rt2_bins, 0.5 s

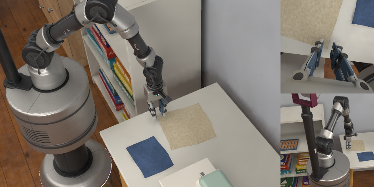R 109 -433 785, 0 0 -100, -65 76 0, 27. Camera -1084 -933 2281, 62 30 -73, 34 -94 -9

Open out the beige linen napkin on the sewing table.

0 125 125 121 127 127 128 197
